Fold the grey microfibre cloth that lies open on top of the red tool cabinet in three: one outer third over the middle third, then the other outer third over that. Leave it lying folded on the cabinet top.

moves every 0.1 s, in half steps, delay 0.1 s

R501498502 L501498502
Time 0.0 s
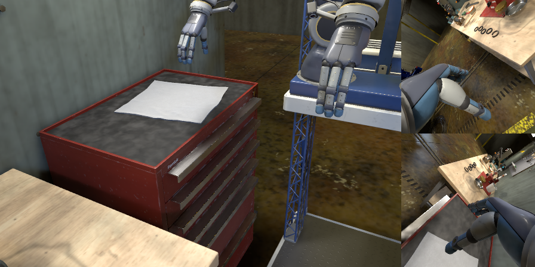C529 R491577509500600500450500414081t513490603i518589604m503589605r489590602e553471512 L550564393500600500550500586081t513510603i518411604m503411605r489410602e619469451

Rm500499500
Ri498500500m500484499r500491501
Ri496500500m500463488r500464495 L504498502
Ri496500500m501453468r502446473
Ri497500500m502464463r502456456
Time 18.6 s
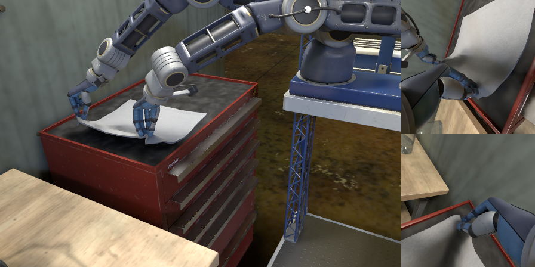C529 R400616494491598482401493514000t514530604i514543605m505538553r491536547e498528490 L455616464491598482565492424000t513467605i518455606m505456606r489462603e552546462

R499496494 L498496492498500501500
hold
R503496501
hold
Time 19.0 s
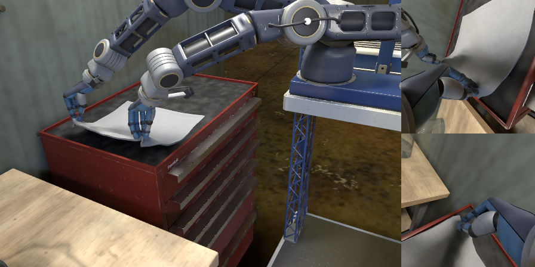C529 R400615493490598481401493515000t514530604i514543605m505538553r491536547e498528489 L455616462490598481565492425000t513467605i518455606m505456606r489462603e552548462

hold
hold
hold
L504498500
hold
hold
hold
hold
hold
hold
hold
hold
hold
hold
Ri508464474
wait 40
Ri508464474
hold
hold
hold
hold
R510490513497502502500 L511490514499498506500
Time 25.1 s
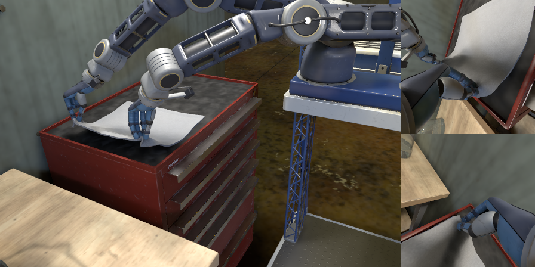C529 R400615493490598481401493515000t514530604i514543605m505538553r491536547e498528489 L455616462490598481565492424000t513467605i518455606m505456606r489462603e552547462

R518482529492506502500 L520482532496496512500
R526476545484510505500e512460565 L530476549492494517500
R532482548480512505500e516462587 L535480553488490522500
R531488547475514506500e514472580 L534488552484488524500
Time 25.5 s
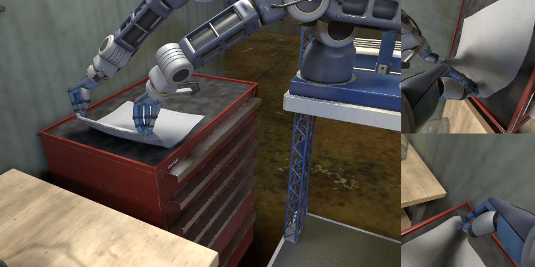C529 R404612501486595472403492522000t514530604i514543605m505538553r491536547e500521503 L459612471480595475569496428000t513467605i518455606m505456606r489462603e556527470

R526498543474516507500e510486550 L529500543480488522500
R523506537472516508500 L526512538481488519500
R523516537472516508500 L528520537482486520500e503490451
R519532535471514506500 L528532537480486522500e492518437
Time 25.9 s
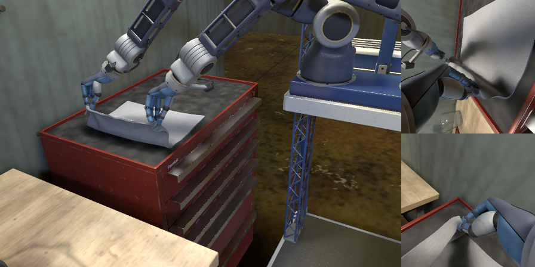C529 R408613507478588458406493534000t513530604i514543605m505538553r491536547e501519510 L464614478470588462575497434000t513467605i518455606m505456606r489462603e559520468

R516546530473514505500 L521542538481488523500e485540465
R514544522477512505500 L519542535487490520500
R512532516483508503500 L515530524491492515500
R508516509491504501500 L507514512
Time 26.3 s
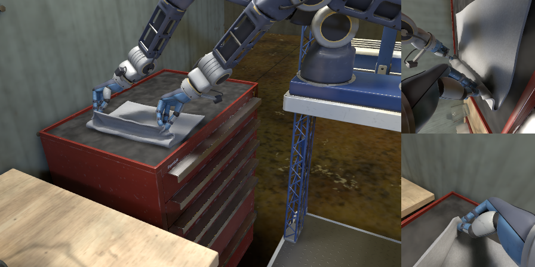C529 R410622513471578445410497543000t513530604i514543605m505538553r491536547e499527516 L467622485461577450581502441000t513467605i518455606m505456606r489462603e556527465

L505504504498498504500
hold
hold
hold
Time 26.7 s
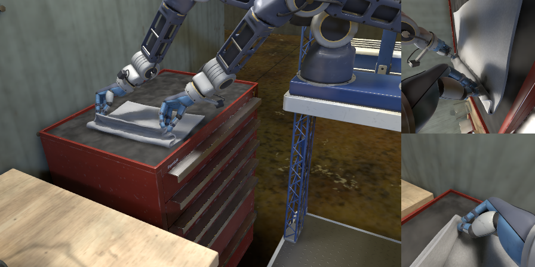C529 R411623513470577444410498544000t513530604i514543605m505538553r491536547e499527516 L468623486460576448581503442000t513467605i518455606m505456606r489462603e556528465

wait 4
R501498502t504534481i508466476 L506498501t505462478i497524488m499512493r500499500
R500498504t502522490i504479488m500499503r500499502 L507498500t503476488i499512494m499503496r499493501
R498498508t500500499i500504499m500500505r500499504 L512498500t500502498i499493500m499489500r499484501
R496496512t499487500i498519500m500499508r500498508 L514498501t499516499i499485500m498487499r499480501
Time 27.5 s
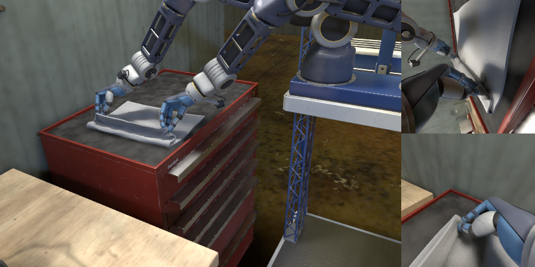C529 R410623514470577444410498544000t513530604i514545606m505537555r491535549e499528517 L469623486460576448581503442001t513466605i519452607m505452606r489455603e556528465

R496496517t499485500i498519499r500498506 L519498505t499520499i498484498m498486499r500483499
R500496519t500486500i499517499r500499504 L520496509i499487498m499489499r501490499
R504494518503504498500t500494500i500506500m500500502 L517494513506496499500t500507500i500495499m499494500r501495499
R509492518507508493500t500499500i500501500 L515492517511490495500t500501500m500498500
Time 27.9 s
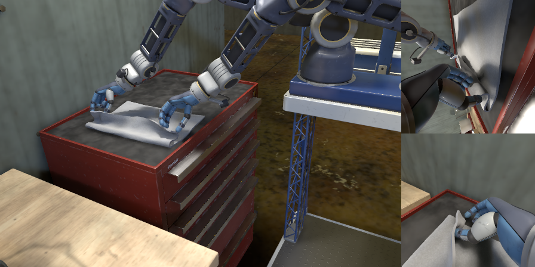C529 R410623518470578445411498546022t512515604i513564605m505536562r491534555e499528518 L473623488462577449583504444035t512485604i517437605m503437605r489438602e556526464

R514488522513512487500i500498501 L515488521518484491500
R517486532518518484500 L519486531523480491500i500501500m500501500
R523488537520520483500 L519488535525478491500
R526490543519518481500 L520492540527478490500
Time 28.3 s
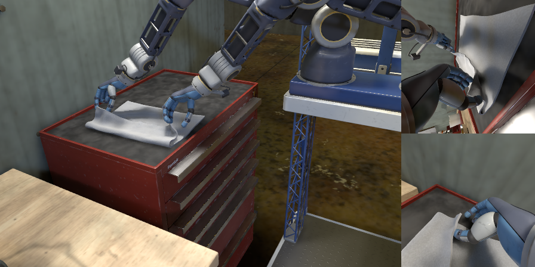C529 R413621526474588460418502557021t512516604i513562606m505536562r491534555e500522514 L476621495474587459590507458034t513484604i518438605m503438605r489438602e557524466

R528492546519518481500 L519494542527480490500
R531494547522518482500 L518494545525480491500
R531496547522518482500 L520496544524478490500
R532496548519520481500 L520496544526478489500
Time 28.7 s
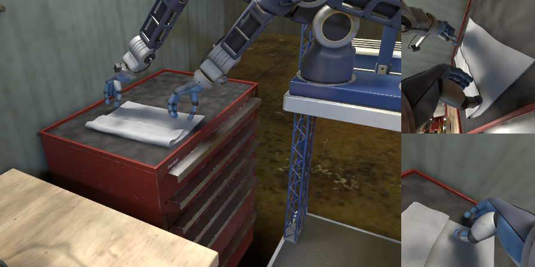C529 R419621535481595474425503566021t512516604i513562606m505536562r491534555e502518511 L479621503485595471596507471034t513484604i518438605m503438605r489438602e557524468

R532496548519520481500 L520496544527478490500
R531496547520518483500e500498496 L519498542525478491500
R528502546520518483500e496506490 L522504543524478490500
R528508546519518481500e493514493 L523508542524480490500e491522489
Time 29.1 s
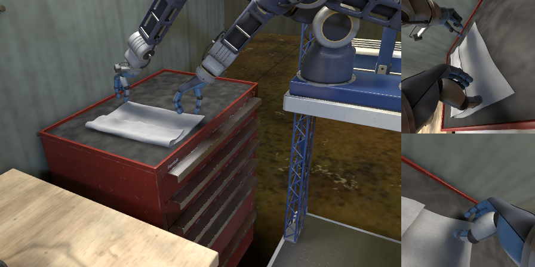C529 R425621545491599490436502576021t512516604i513562606m505536562r491534555e502518511 L484621513495599488599503489034t513484604i518438605m503438605r489438602e557525469

R524512539517514485500e491518496 L520510537521484492500e492524486
R517510527513510490500e492516498 L516510526516488495500
R508506514506506494500e494512499 L511506514508492498500
R503498505
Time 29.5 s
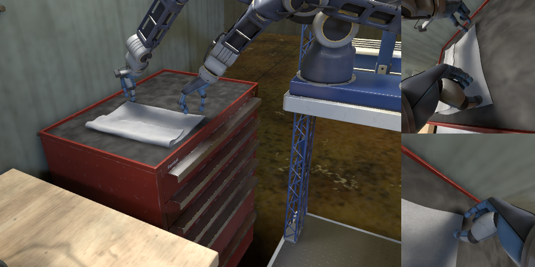C529 R428624552500600500442500582021t512516604i513562606m505536562r491534555e501521510 L487624519500600500600500499034t513484604i518438605m503438605r489438602e556528467

hold
hold
R506510501500502500500 L503508501501502502500
R507520503 L502518499501504502500
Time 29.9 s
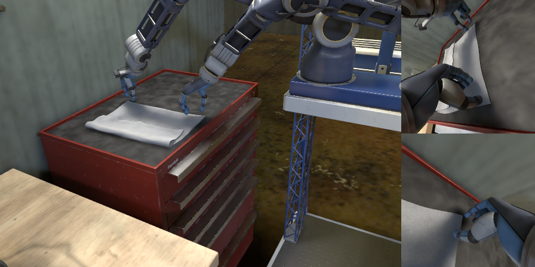C529 R428625552500600500443500582021t512516604i513562606m505536562r491534555e500522510 L487625519500600500600500498034t513484604i518438605m503438605r489438602e555529467

R506522501 L502522499
R504516502 L502518499
R503512501 L503514501
R503508501 L503506501
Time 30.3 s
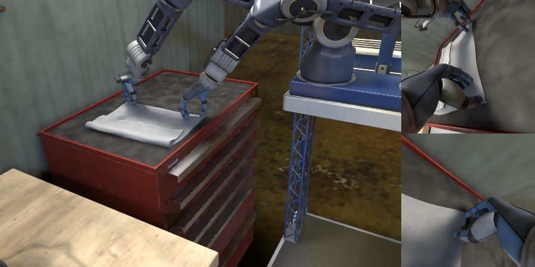C529 R429629552500600500443500582021t512516604i513562606m505536562r491534555e499525510 L486629519500600500600500497033t512484604i518438605m503438605r489438602e555532467

Lt500497500i500501500r500505500
Lt501492499i500504500m500502500
Rt501501501 Lt501488498i500506499m500503499
Lt501491498r500503500
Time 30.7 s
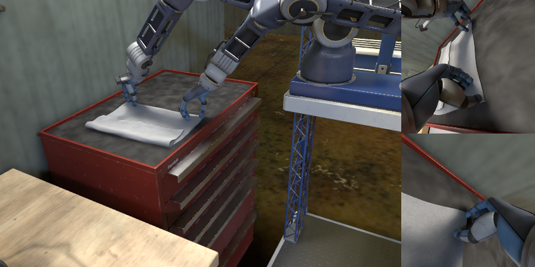C529 R429629552500600500443500582021t512516604i513562606m505536562r491534555e499525509 L486629519500600500600500497025t513478603i518440605m503439605r489442602e554532467

Lt500497500m500503500r500503500
R503500501500502500500 Lt500502501i500501500
Rt501501500 Lt499504502m500501501r500502500
Lr500502500
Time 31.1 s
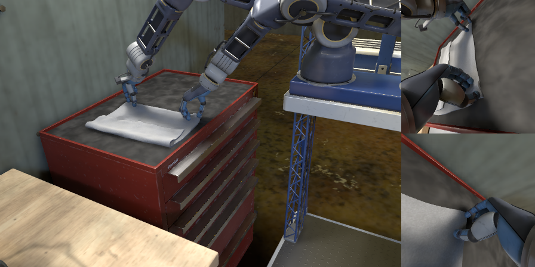C529 R429629552500600500444500583020t512516605i513562606m505536562r491534555e499525510 L486629519500600500600500497022t513477604i518442605m503441605r489446602e554532467

Rt501505500i500497500 Lt500501500m500501500r500502500
R504502500t501507500i500494500 L501500502t501490497i500507499m500505499r500502500
L501502502t502477492i499514497m500509498
R505502497t500507500i500494500 L500502500t504469485i499519493m501511496
R505504497t500508499i500494500 L500502500t503475487i499517494m501510497r500502500
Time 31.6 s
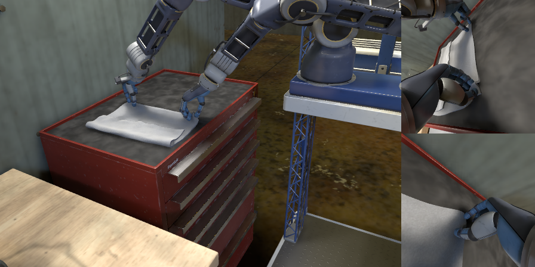C529 R429629552500600500444500583014t512520605i513557606m505536562r491534555e499525509 L486630519500600500600500497002t514463600i517449604m503448604r489448602e554533468

R505504497i501494500 L498502501i500516493m500508497r500503500
R506504499t502508499i501493500 L498502501i500517494m500508498r500503500
R507504496i501493500 L498502501t503478488i500518493m500508497r500503500
Rt501506500i500493500 L497504499m500508497r500503500
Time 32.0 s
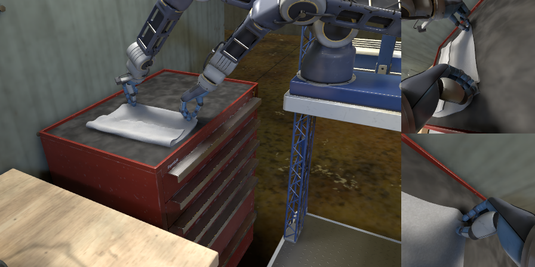C529 R429629551500600500444500583005t512525605i513550606m505537562r491534555e499525508 L485630519500600500600500497000t515463601i519450604m504450604r489451602e554533468

R507504496t501506500i501493499 L497504499t503477486i498519492m500509496r500503500
R507504496t501506500i501492499 L498504501t502476486m500510497r500503500
R507504496t501507500i501493498 L498504501
R505504497t501507499i501494498 L499504498i502520492
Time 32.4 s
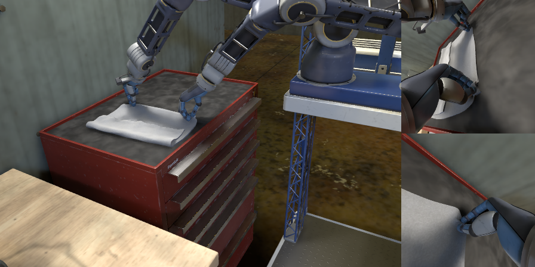C529 R430629550500600500444500583000t512530605i514544606m505537562r491534555e499524507 L484630519500600501600500497000t513463601i514451604m503454603r489455602e554534468

R505504497t501505498 Lt504474485r500501500
R505504497t503520492i504480491m500500499r500500499 Lm501507497
Rt505532483i507468481m500500497r500500497 L502504499t504473484i502520491m501508496r500501500
Rt506539477i509463474 Li502521491r500501500
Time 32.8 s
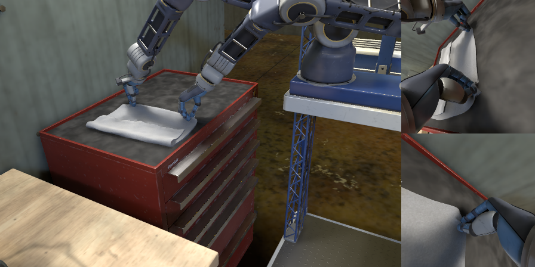C529 R430629550500600500444500583000t512531605i514543606m505537561r491534554e499524507 L483630519500600501600500497000t514463602i515451605m502454604r489456602e554534468

Rm500500497 Lt504473484r500501500
Rm500500497r500500498 Lr500501500
R502492499500498500500r500500498 L503494501t504472483i501521490m502509496r500501500
R502478499m500500497r500500498 L502480499
R495460489505494497500r500501498 L497460488503504498500i501522490
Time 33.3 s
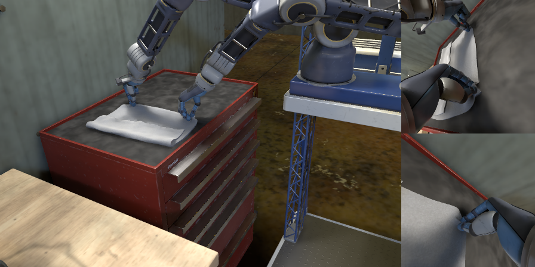C529 R430628549500600500443500582000t512531605i514543605m505537557r491534551e500523507 L483629519500600500600500497000t514463602i516451605m503454604r489457602e554533468

R488446477510490494500t506537478m500500498r500501498 L492446472509512495500i500522490r500501500
R486456478509490495500m500500498r500501498 L491456475507512496500
R495480491r500501498 L498480489
Rm500501498 Lt503471482
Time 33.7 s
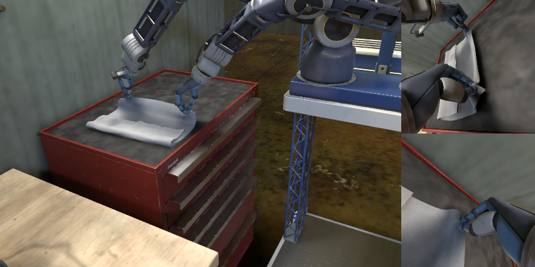C529 R428620546503600505438498579000t511532604i514542605m505537554r491535548e501519506 L482621515503600504600498491000t515464602i517451605m504455604r489458602e556528461

R503496501r500501499 Lm500509495
hold
R503498501
Li499522489
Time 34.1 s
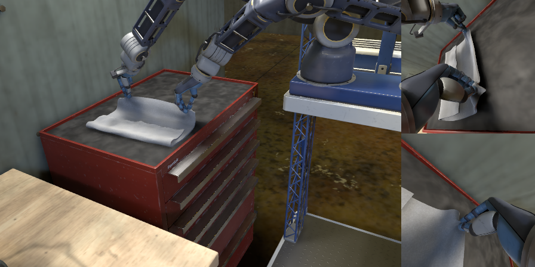C529 R427620546503600505438498579000t511532604i514542605m505538553r491536547e501518506 L482620514503600504600498491000t515464602i517451605m504455604r489458602e556528461

R503500501
hold
hold
R494488487504496500500 L495488489506504499500
R484474470509490495500 L488476472511510495500
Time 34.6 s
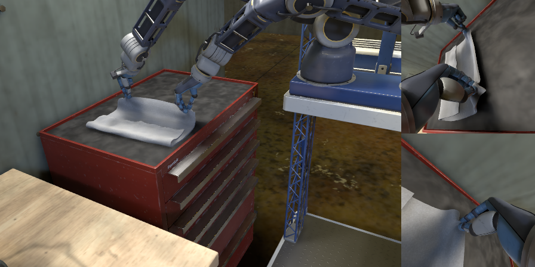C529 R427620545503600506437497578000t511532604i514542605m505538553r491536547e501518505 L481620514503600506599497489000t515464602i518451605m504455604r489458602e556528460

R474460450515484491500 L479462454519518493500
R469456442519480488500e500498465 L473456449523524491500
R468468437519478486500e497508464 L470468443525526494500
R473486444517478482500e490522473 L474486446526526496500
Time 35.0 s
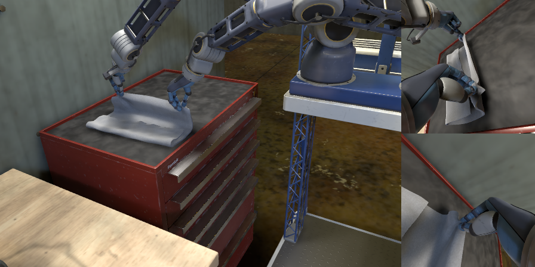C529 R421613535509598518428494570000t511532604i514542605m505538553r491536547e501518499 L476613505510598518597494476000t516464602i518451605m504455604r489458602e557536442

R472504447517476482500 L474502446526526496500
R471516445517476482500 L471514445526526496500
R470534441517480482500 L472534442524524497500
R467546436514482484500 L473548444521522499500
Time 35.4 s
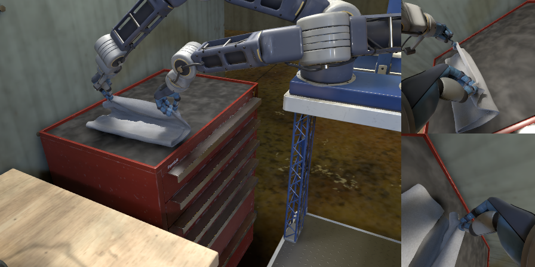C529 R415614523518593533417496556000t511532604i514542605m505538553r491536547e497528494 L470614494518592534591498458000t516464602i518451605m504456604r489458602e557558434

R474544446510486489500 L476546454516516499500m500508496
R481530462507490493500i508465475 L486534469512512500500
R490514480 L494516483
R499504494 L501504494r500501500
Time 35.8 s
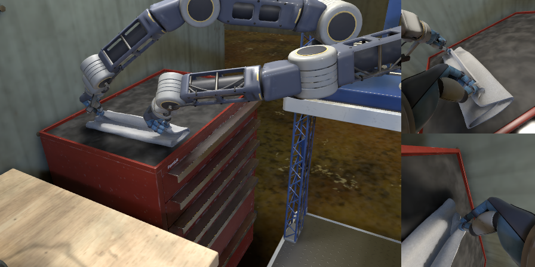C529 R410623513522589541412499548000t511532604i514542605m505538553r491536547e495541490 L466623485523588542586502449000t516464602i518451605m503457603r489458602e556570443

R503498501500500500500 L503498501500500500500
L503498501
Lt502471482
hold
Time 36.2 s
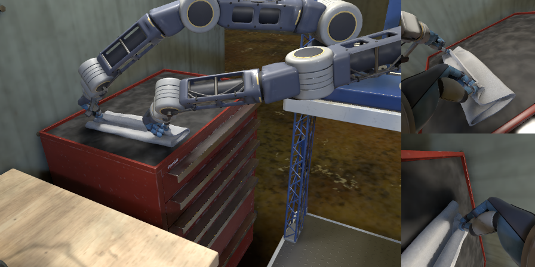C529 R409623513522588541412500548000t511532604i514542605m505538553r491536547e495542490 L466623485523588542586502448000t516463602i518451605m503457603r489459602e555570444

hold
R501494502 L503496501i499523489
hold
Li499523489
Lt502470482m501507496
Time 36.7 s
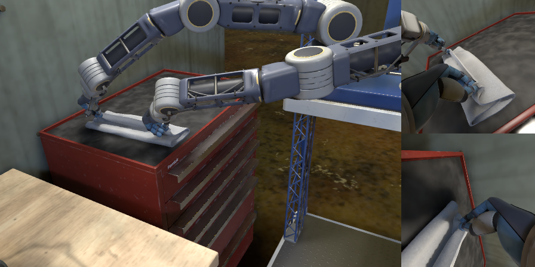C529 R409623513522588541412499548000t511532604i514542605m505538553r491536547e495542490 L465623485523588542586502448000t516463603i517451605m503457603r489459602e555570444

L504496500
hold
Rt506532482i507469479m500500501 Lt501475485i499520491m500505497r500498500
R498496501t503515493i502487493m500499504r500499503 L504498500t499492495i500508496m500496500r500492501
R496496500t502492500i499511500m500499507r500499504 L507498496t497513501i500493499m500487501r500484501
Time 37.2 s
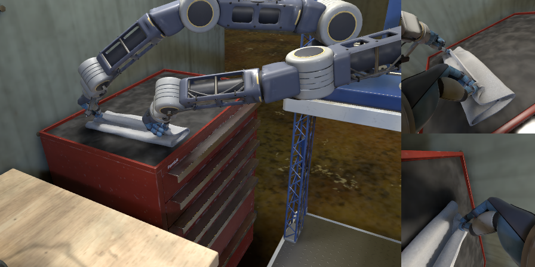C529 R409623513522588541412499548000t511532604i514542605m505538553r491536547e495542490 L466623485523588542586502448000t516463603i518451606m503457604r490458602e556570443

R494498501t502484500i498520500m500501506r500497506 L509498492t496520502i499487500m500483502r500482500
R488498500t502483500i496522499m500500505r500498506 L510498486t496522502i499487500m500484502
R485498495i498514500m500500504r500499504 L508496483t498514501i500491500m500491501r500492499
R483494484t500496500i499504500m500500501 L500494477t500505500i500498500m500497500
